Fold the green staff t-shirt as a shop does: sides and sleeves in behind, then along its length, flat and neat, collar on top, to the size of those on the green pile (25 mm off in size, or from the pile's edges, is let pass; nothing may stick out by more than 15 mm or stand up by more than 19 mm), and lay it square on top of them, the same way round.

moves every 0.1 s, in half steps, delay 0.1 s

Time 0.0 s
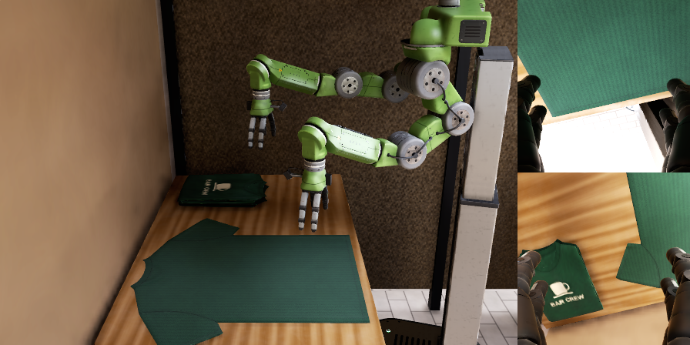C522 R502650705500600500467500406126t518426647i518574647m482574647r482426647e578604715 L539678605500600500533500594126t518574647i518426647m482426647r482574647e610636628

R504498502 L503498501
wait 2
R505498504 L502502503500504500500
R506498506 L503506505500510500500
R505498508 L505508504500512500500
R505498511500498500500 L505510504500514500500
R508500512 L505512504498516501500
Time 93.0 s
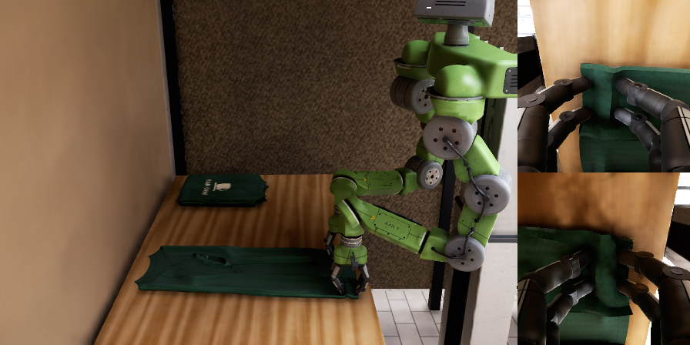C522 R565728633500600500600500496023t518481647i518521646m482521647r482480647e635670664 L564728586500600500400500504023t518519647i518480646m482480646r482520646e631676551

R496506501t500506500i500495500m500495500r500505500 Lt500494500i500505500m500505500r500495500
R496508501t500506500i500495500m500495500r500505500 L496506501t500494499i500505500m500505500r500495500
R493508500t500506500i500495500m500495500r500505500 L494506499t500494499i500505500m500505500r500495500
Rt500506500i500495500m500495500r500505500 L494506499t500494500i500505500m500505500r500495500
R496508501t500506499i500495500m500495500r500505500 L494506499t500495500i500506500m500505500r500495500
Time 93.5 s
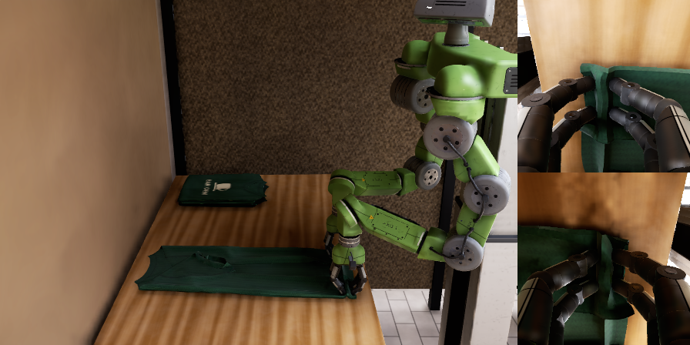C522 R564728633500600500600500496011t518489647i518516647m482516647r482487647e634670663 L562728586500600500400500504013t518512647i518483647m482484647r482514647e630676552

R494508502t500507499i500499500m500494500r500505500 L494508499t500494500i500502500m500506500r500495500
R494508502t500501499r500506500 L494508499t500499499i500502499m500507499r500494500
R494508502m500498499r500506499 L494508499m500503499r500494500
Rr500507499 L497506499r500493499
Rr500507499 Lr500492499
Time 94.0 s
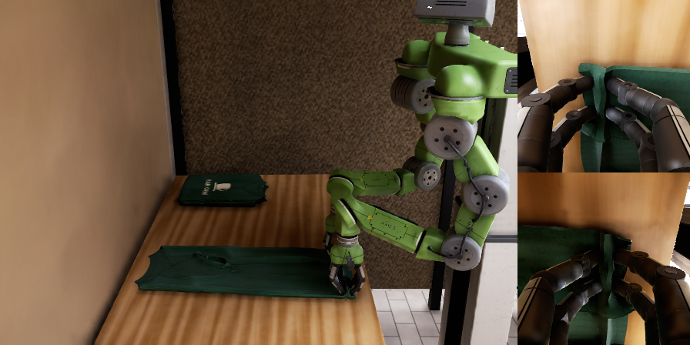C522 R563728633500600500600500496010t519491647i518517647m482516648r482492647e633670663 L561728586500600500400500504012t518510647i518482648m482484648r482510648e629677553

R498506501m500498499 Lt500495498i500508497m500510496r500491496
Rr500507499 Lt500486494i500522491m500523490r500479489
Rt500509496i500486494m500486494r500514493 Lt500478488i500532483m500534481r500469480
Rt500518491i500473487m500472487r500526484 Lt500478487i500532481m500535479r500466477
Rt500523486i500465480m500463479r500534475
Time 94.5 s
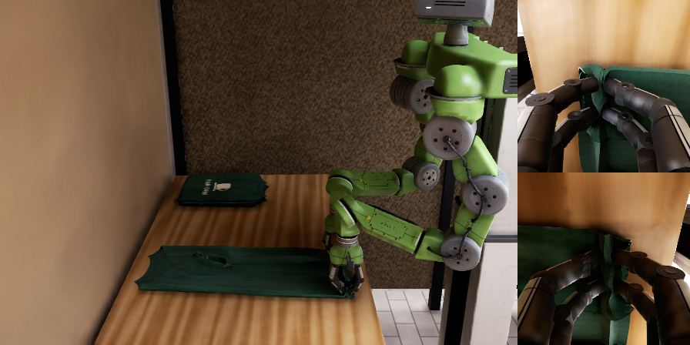C522 R562728633500600500600500496004t519493646i518513646m482516646r482496647e633670663 L561728586500600500400500504001t518506645i518489645m482488646r482506646e629677553

Rt500521487r500533476 L502506499i500530482
R500506500i500468482r500533477
L502504499
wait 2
R506504501 L503502498
R508500502 L506500498
R512498500 L511496498
R514494500 L512494497499498498500
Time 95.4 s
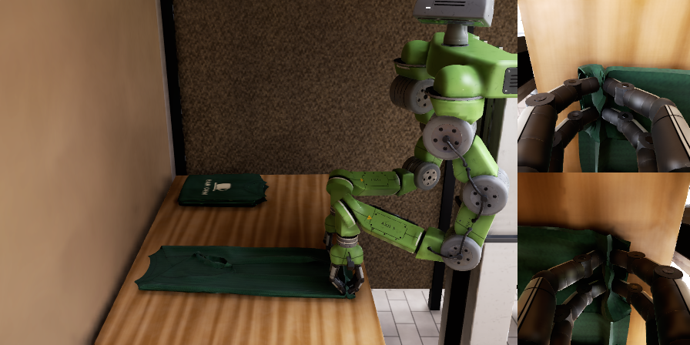C522 R563728633500600500600500496002t519494645i518512645m482514646r482496646e633670663 L561728586500600500400500504001t518506645i518489645m482488646r482506646e630677552

R516490502 L513492498
R517488501 L516490499
R521488499 L521488499
R522488497 L522486497
R522486497 L523486499
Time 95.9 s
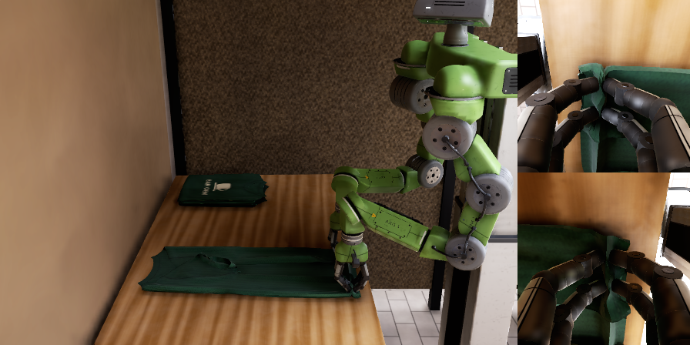C522 R567725634500600500600500496002t519494645i518512645m482514646r482496646e637669665 L565725585501600500400501503001t518506645i518489645m482488646r482505646e632675551

R523484499500498500500 L523484499
R522482500 L523482499
R519480500500500500500e511500510 L519478500
R512474500e506504506 L510474501
R504470499501500502500e501498502 L503472501498500501500
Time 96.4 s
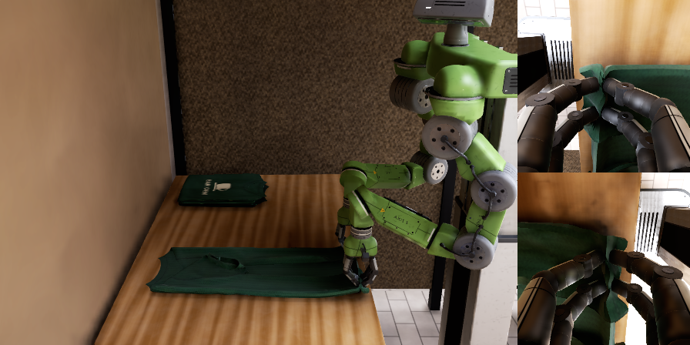C522 R573721633500600500600500497002t519494645i518512645m482514646r482496646e641667668 L571720585500600500400500503001t518506645i518489645m482488646r482505646e636673547

R493466500499500503500 L493466500499500503500
R486464500499500503500 L486462500501500504500
R481462500501500504500 L481462500501500504500
R479460501 L479462501
R477462501501500504500 L477462501499500503500
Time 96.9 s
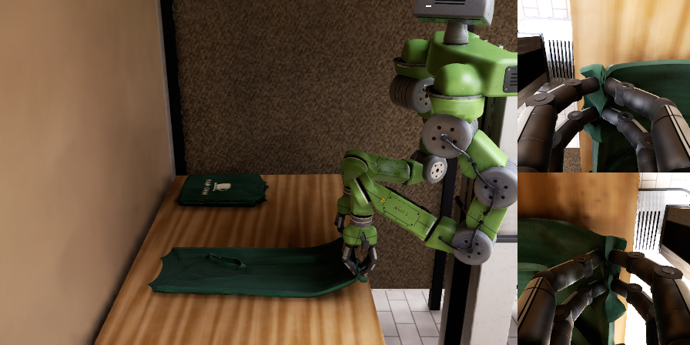C522 R570711633497600500600503497002t519494645i518512645m482514646r482496646e639665667 L569711585497600500400497503001t518506645i518489645m482488646r482506646e634670548

R474464500501500504500 L474462500499500506500
R472464501501500504500 L472466501
R471466502m500466481 L471468502501500504500
R472470501501500504500 L471470500501500504500
R474474500 L474474500501500504500
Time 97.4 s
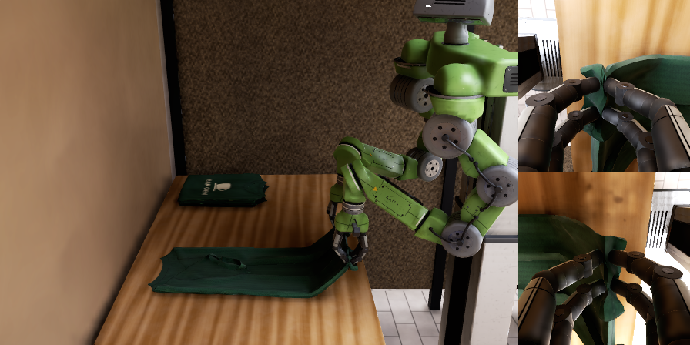C522 R563701634493600500600507497002t519494645i518512645m482514646r482496646e634662664 L561701586494600500400494503001t518506645i518489645m482488646r482506646e628666553

R477478501 L477478501
R481482500499500503500 L481482500499500503500
R491490501 L491488501
R498496501501500502500 L498496501
hold
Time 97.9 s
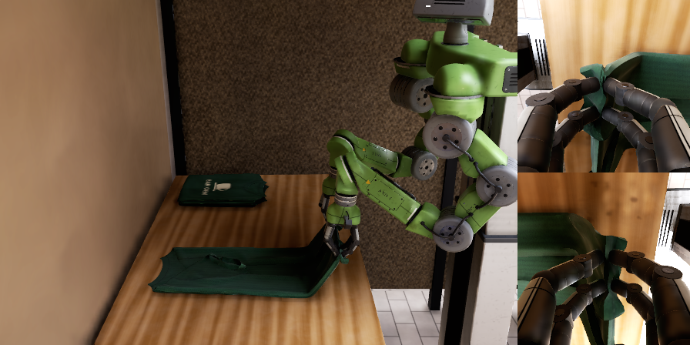C522 R557696634491600500600509496002t519494645i518512645m482514646r482496646e630660662 L555696586492600500400492503001t518506645i518489645m482488646r482506646e624664555

hold
hold
hold
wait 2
R494492499 L496492501
R488484500 L490484499501500502500
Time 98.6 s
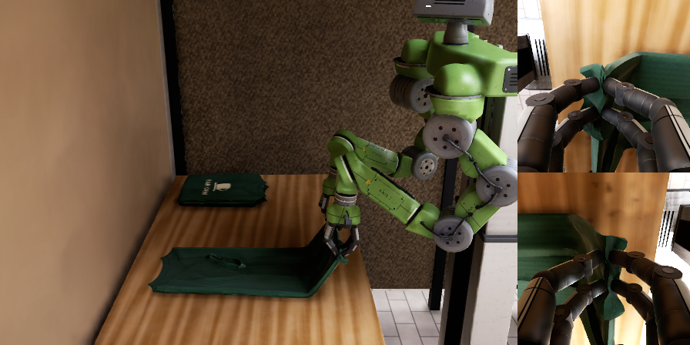C522 R557696634491600500600509497002t519494645i518512645m482514646r482496646e630660662 L555696586491600500400491503001t518506645i518489645m482488646r482506646e624664555

R482480502499500503500 L483480499501500504500
R478476500501500504500 L479476501
R474472500501500504500 L475470502501500504500
R468468502500498507500 L469468501501500504500
R463466502 L465468501500500507500
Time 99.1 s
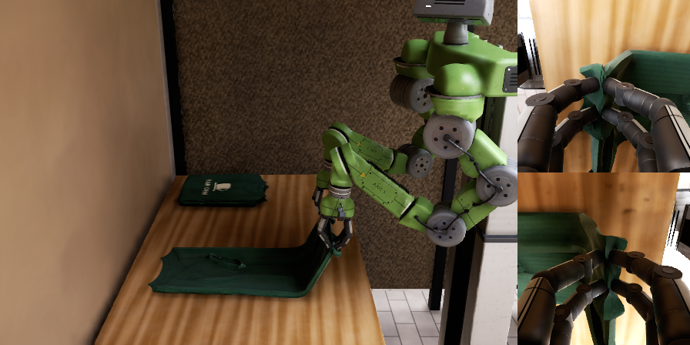C522 R551689634488599500599512497001t519494645i518512645m482514646r482496647e625658660 L549689586488599500401488503001t518506645i518489645m482488646r482506646e620662557

R463468502501500504500 L463468502500500507500
R461468502500502507500 L461468502500500507500
R459470503500500507500 L459468503502500506500
R461472502502500506500 L462472503502500506500
R463476502502500506500 L463476502499500506500
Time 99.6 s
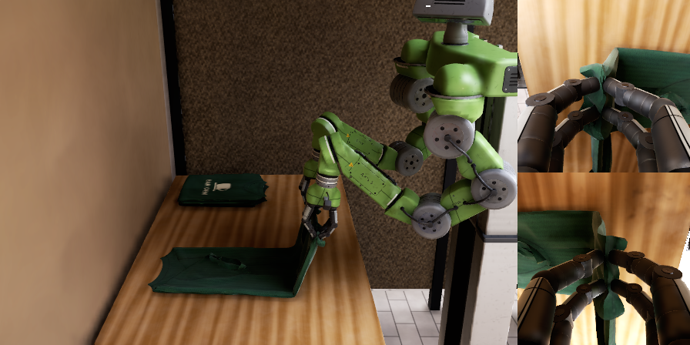C522 R540681635483599501599517497001t519494645i518512645m482514646r482496647e616654656 L538681586483599501401483503001t518506645i518489645m482488646r482506646e611658561

R466480503499500506500 L465478501499500506500
R469482504499500506500 L469482501501500504500
R475484502 L475484502501500504500
R482488502 L482488502
R491492501 L491494501
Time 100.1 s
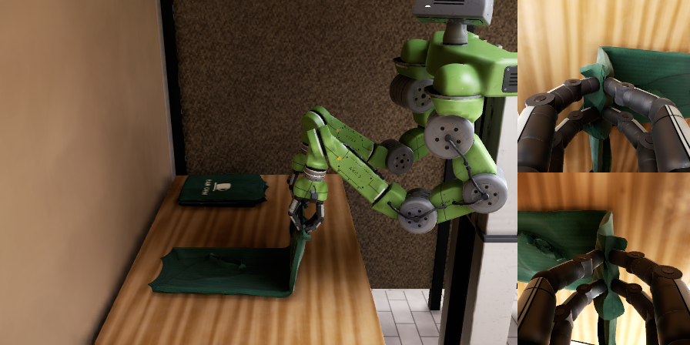C522 R530676635480598500598520497001t519494645i518512645m482514646r482496647e609651654 L529676587480598501402480503001t518506645i518489645m482489646r482506646e603655564

R500496500499500503500
L503498501
R503500501501500502500
L503498501
hold
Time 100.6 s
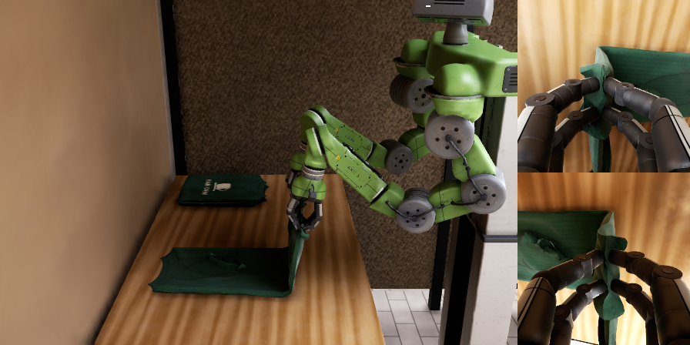C522 R530676635479598501598521497001t519494645i518512645m482514646r482496647e608651654 L528676587480598501402480503001t518506645i518489645m482489646r482506646e602655564

R502498499
B504500500
B512500500
B523499501
L493502500500500500500 B533499502
B542499502
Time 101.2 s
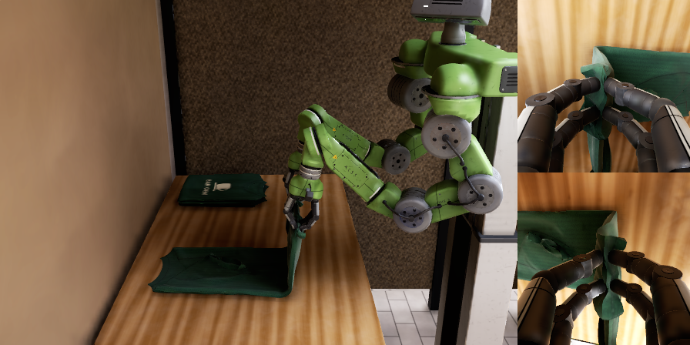C522 R526675635478598501598522497001t519494645i518512645m482514646r482496647e602651654 L524675587479598501402479503001t518506645i518489645m482489646r482506646e597655565

B548499501
B552498502
B553498502
L506498501 B553498502
B549499502
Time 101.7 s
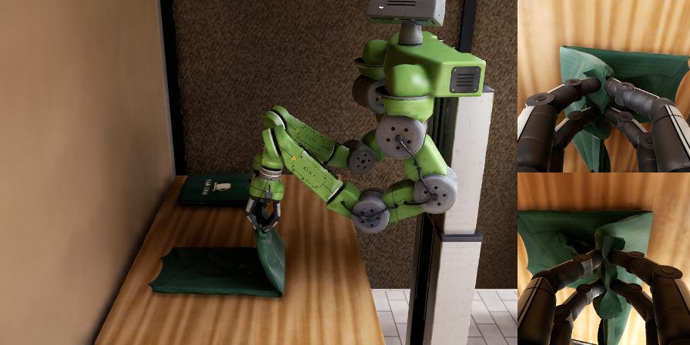C522 R498676637479598501598521498001t519494645i518512645m482514646r482496647e576651656 L496676589480598501402480503001t518506645i518489645m482489646r482506646e571655566

B542499502
B534499501
B525499501
B515500500
hold
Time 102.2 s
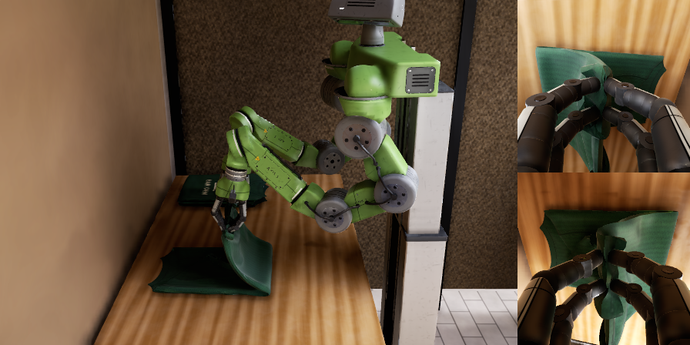C522 R476676638479598500598521498001t519494645i518512645m482514646r482496647e555651657 L475676590480598500402480502001t518506645i518489645m482489646r482506646e550655567

hold
hold
hold
hold
hold
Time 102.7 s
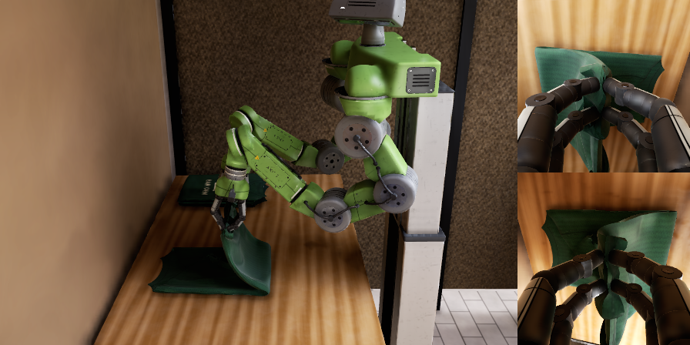C522 R476675638479598501598521498001t519494645i518512645m482514646r482496647e553651657 L475675590479598500402479502001t518506645i518489645m482489646r482506646e549655568

hold
hold
hold
hold
hold
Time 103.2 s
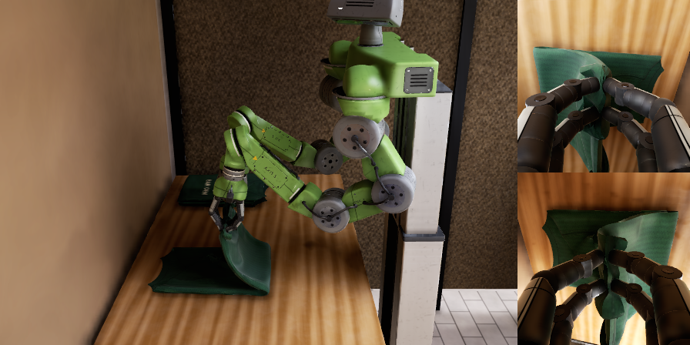C522 R475676638479598501598521498001t519494645i518512645m482514646r482496647e553651657 L474676590479598500402479502001t518506645i518489645m482489646r482506646e549655568

hold
hold
hold
hold
hold
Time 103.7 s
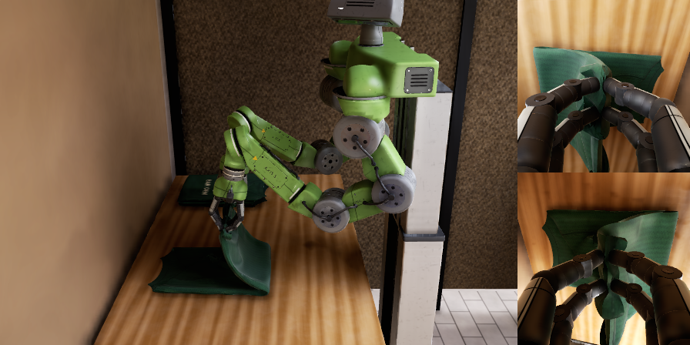C522 R475676638479598501598521498001t519494645i518512645m482514646r482496647e553651657 L474676590480598500402479502001t518506645i518489645m482489646r482506646e548655568

hold
R500500500 L500500500
R496506501 L496506501
R489510502 L489510502
R486514504499500498500 L483514504501500497500e486502504
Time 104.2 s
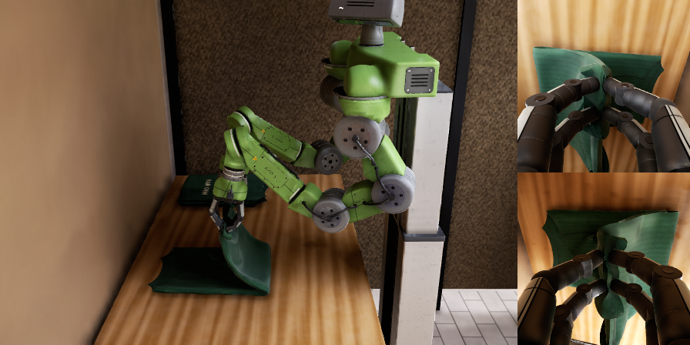C522 R475676638479598501598521498001t519494645i518512645m482514646r482496647e552652657 L474676590479598500402479502001t518506645i518489645m482489646r482506646e548656568

R483518504 L482518505e488496503
R482522505501500497500 L481520503499500498500e488498503
R479522504501502497500 L479522504e485498503
R474524505501502497500 L474526505501502497500
R473528506 L472528504
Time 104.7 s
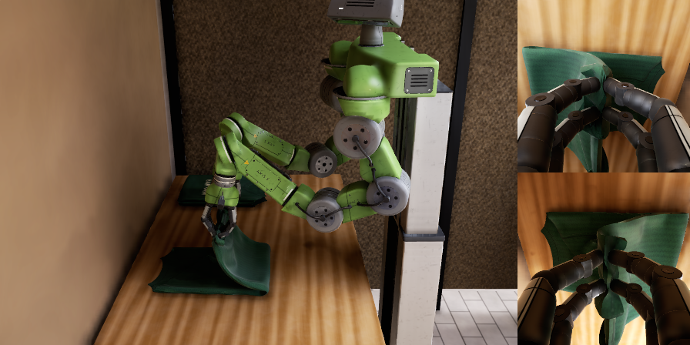C522 R469682639482598501598518497001t519494645i518512645m482514646r482496647e548654656 L468682591482598500402482502001t518506645i518489645m482489646r482506646e544655569

R473530506499500498500 L470530505501500497500
R471532507498500497500 L471532507
R470534505499500496500 L471534507499500498500
R470534505501500497500 L470534505501502497500
R471534507501500497500 L468534506501502497500
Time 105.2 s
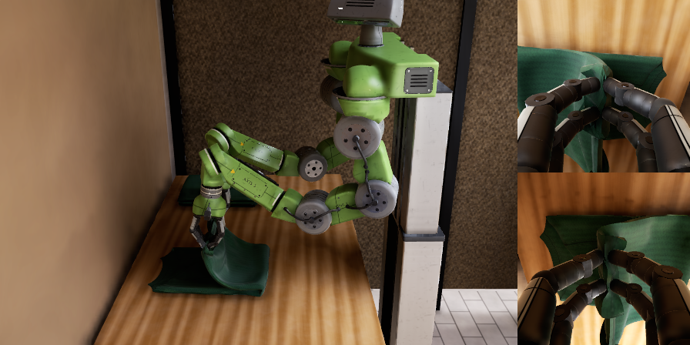C522 R462690640486599500599514497001t519494645i518512645m482514646r482496647e540656656 L460690592485599500401485503001t518506645i518489645m482489646r482506646e536658571

R471536507501502497500 L468536506501500497500
R470536505498502497500 L470536505499500496500
R470536505498500497500 L470534505499500496500
R471536507501500497500 L470534505501500497500
R473534506501500497500 L473534506501500497500
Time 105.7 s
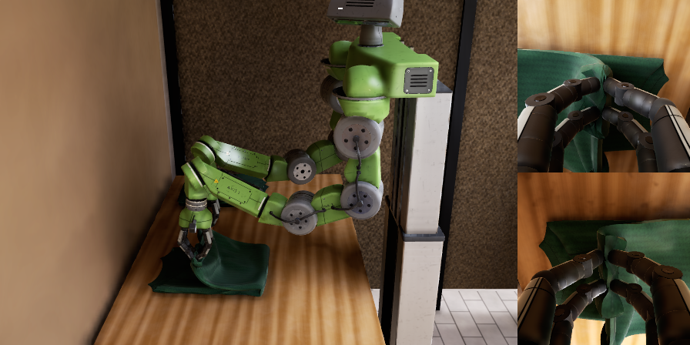C522 R452702642491600500600509496001t519494645i518512645m482514646r482496647e531658655 L450701594491600500400491504001t518506645i518489645m482488646r482506646e527659573

R474532505501500497500 L474534505501500497500
R476532506501500497500 L477534505501500497500
R477532505498500497500 L479532504501500497500
R479530504498500497500 L479530504501500497500
R481528503501500497500 L479528504499500498500
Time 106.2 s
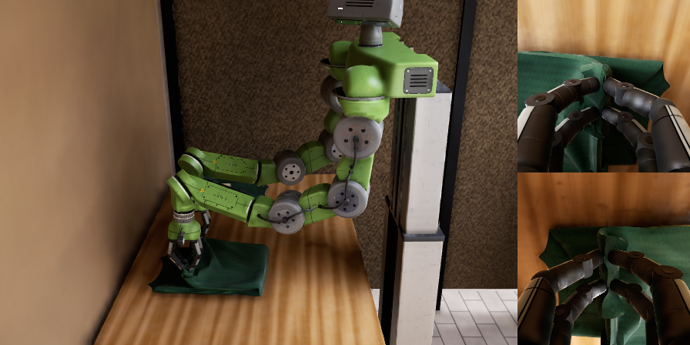C522 R444711643496600500600504496001t519494645i518512645m482514646r482496647e523659655 L443711595496600500400496504001t518506645i518489645m482488646r482506646e519659575

R482526502 L482526502499500498500
R485524503500500500500 L485524503
R488522503499500498500 L487522502500500500500
R488520503 L489520502501500497500
R489518502500500500500 L491518501
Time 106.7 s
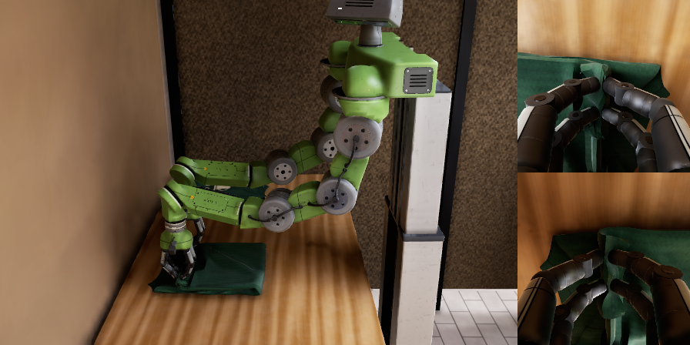C522 R439719644499600500600501496001t519494645i518512645m482514646r482496647e517658655 L437719596498600500400498504001t518506645i518489645m482488646r482506646e513658576

R492514503 L491514501
R494510502500500500500 L494510502
R498506501 L498506501
hold
hold
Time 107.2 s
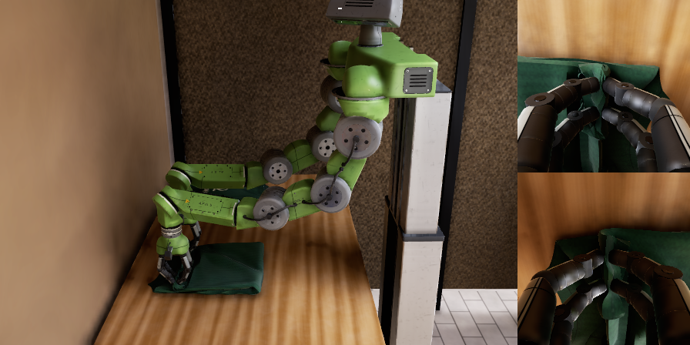C522 R437723644500600500600500496001t519494645i518512645m482514646r482496647e514657655 L435723597500600500400500504001t518506645i518489645m482488646r482506646e510657577

hold
hold
R502496499t500520488i500469482r500532477 L502496499t500480488i500530483r500468478
Rt500511493i500480489m500477488r500520486 L502494499t500490494i500519490m500523488r500479487
R500494500t500491499i500501498m500498497r500495497 Lt500509500i500498499m500500498r500504498
